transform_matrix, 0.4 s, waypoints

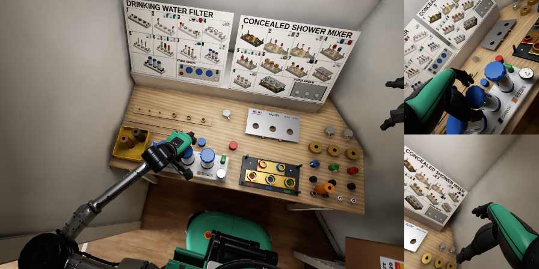R 585 -208 465, 21 0 -98, 98 0 21, 96, tips 15 -12 123, 21 106 124, 4 106 125, -13 107 122, -28 104 102. L 400 317 176, -1 0 -100, -95 32 1, 66, tips 15 -6 124, 23 -87 126, 6 -87 126, -10 -40 66, -22 -39 60. Base. Camera 204 191 1023, 30 9 -95, 25 -97 -1
right matrix: 0.000 0.979 0.205 0.585 1.000 0.001 -0.003 -0.208 -0.003 0.205 -0.979 0.465; gripper: 0.096; thumb: 0.015 -0.012 0.123; index: 0.021 0.106 0.124; middle: 0.004 0.106 0.125; ring: -0.013 0.107 0.122; little: -0.028 0.104 0.102
left matrix: -0.323 -0.946 -0.009 0.400 -0.946 0.323 -0.004 0.317 0.006 0.007 -1.000 0.176; gripper: 0.066; thumb: 0.015 -0.006 0.124; index: 0.023 -0.087 0.126; middle: 0.006 -0.087 0.126; ring: -0.010 -0.040 0.066; little: -0.022 -0.039 0.060
base: 0.000 0.000 0.000

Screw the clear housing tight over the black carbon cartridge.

right matrix: 0.000 0.979 0.206 0.585 1.000 0.001 -0.003 -0.208 -0.003 0.206 -0.979 0.465
left matrix: 0.427 -0.904 -0.007 0.399 -0.904 -0.427 0.000 0.317 -0.004 0.007 -1.000 0.176; ring: -0.010 -0.041 0.065
